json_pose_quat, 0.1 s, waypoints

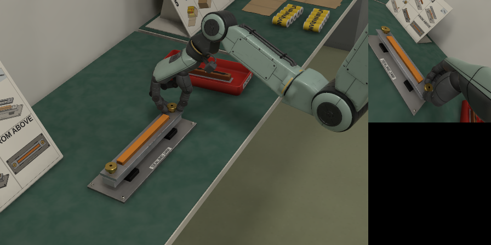R 618 144 920, 0 0 -100, 77 63 0, 19, tips 19 36 148, 31 75 149, 8 74 150, -13 49 72. Camera -263 870 1737, 60 -52 -61, -68 -74 -4
{"arm": {"position": [0.618, 0.144, 0.920], "rotation": [0.000, 0.428, 0.904, 0.000], "gripper": 0.019, "thumb": [0.019, 0.036, 0.148], "index": [0.031, 0.075, 0.149], "middle": [0.008, 0.074, 0.150], "ring": [-0.013, 0.049, 0.072]}}

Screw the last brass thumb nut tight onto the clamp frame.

{"arm": {"position": [0.619, 0.145, 0.920], "rotation": [-0.001, 0.511, 0.860, 0.000], "gripper": 0.005, "thumb": [0.021, 0.053, 0.143], "index": [0.030, 0.067, 0.147], "middle": [0.008, 0.065, 0.147], "ring": [-0.013, 0.051, 0.068]}}
